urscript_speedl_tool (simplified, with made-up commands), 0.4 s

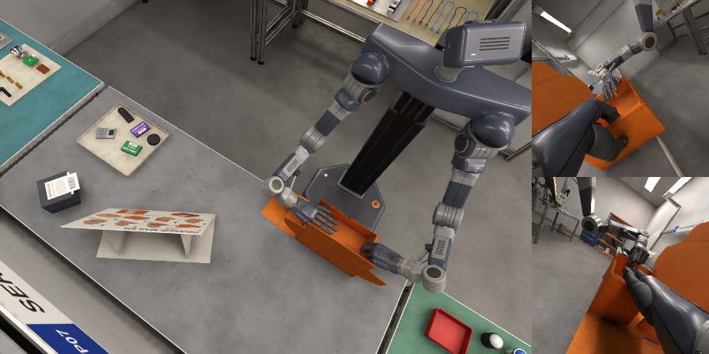R 263 1169 378, 45 88 -15, 70 -45 -55, 28, tips 49 105 74, 26 144 96, 4 154 102, -17 145 97, -40 122 86. L 444 1129 234, -30 94 18, 76 35 -55, 8, tips 15 -38 122, 23 -61 125, 6 -61 124, -11 -45 58, -22 -42 51. Base. Camera 1183, 5 90 43, 100 -5 0

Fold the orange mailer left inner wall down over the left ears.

right: speedl(in_tool([0.000, 0.001, 0.000, 0.00, 0.00, 0.00]), a=5)
right: rq_move(180)
right: set_thumb([0.000, 0.000, 0.000])
right: set_index([0.000, 0.000, 0.000])
right: set_middle([0.000, 0.000, 0.000])
right: set_ring([0.000, 0.000, 0.000])
right: set_little([0.000, 0.003, -0.002])
left: speedl(in_tool([-0.001, 0.003, -0.003, 0.31, -0.01, 0.00]), a=5)
left: rq_move(255)
left: set_thumb([-0.002, -0.002, 0.000])
left: set_index([-0.002, 0.013, -0.005])
left: set_middle([-0.001, 0.012, -0.004])
left: set_ring([-0.001, -0.003, 0.002])
left: set_little([0.000, 0.000, 0.000])
set_base([0.000, 0.000, 0.002])
